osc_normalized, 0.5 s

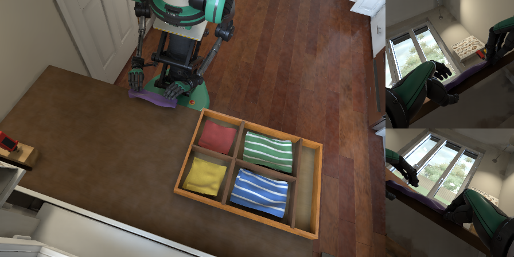R 423 -78 745, 85 38 -38, 35 15 93, 0, tips 15 35 127, 20 51 126, 2 50 127, -13 48 122, -28 49 109. L 419 77 738, 85 -38 -37, -34 15 -93, 56, tips 15 -11 124, 21 -82 125, 4 -83 125, -12 -83 122, -28 -84 110. Base. Camera 1098 355 1764, -47 -8 -88, -30 95 7

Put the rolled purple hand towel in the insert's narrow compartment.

[0.000, 0.000, 0.000, 0.000, 0.000, 0.000, 1.00, 0.000, 0.000, 0.000, 0.000, 0.000, 0.000, 0.000, 0.000, 0.000, 0.000, 0.000, 0.000, 0.000, 0.000, 0.000, 0.044, 0.001, 0.096, 0.000, 0.000, 0.000, -0.16, 0.000, 0.000, 0.000, 0.000, 0.000, 0.000, 0.000, 0.000, 0.000, 0.000, 0.000, 0.000, 0.000, 0.000, 0.000, 0.000, 0.000, 0.000]
